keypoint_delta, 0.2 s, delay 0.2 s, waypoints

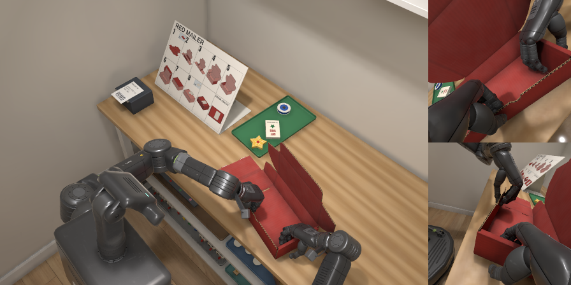R 228 1224 543, -35 93 -9, -46 -9 88, 36, tips 15 21 124, 21 72 125, 4 73 125, -13 73 122, -28 75 109. L 110 1189 662, -6 100 -4, -89 -7 -45, 0, tips 15 -38 124, 20 -51 126, 3 -51 125, -13 -50 121, -28 -49 109. Base. Camera 2045, -1 78 63, 100 1 0

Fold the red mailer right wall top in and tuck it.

R504521504485490488494497472t500505500i500496500m499499500r500494500l501496500 L501501500496501499504501503t502476490i499510497m501507497r501503499l500500500 B500500500
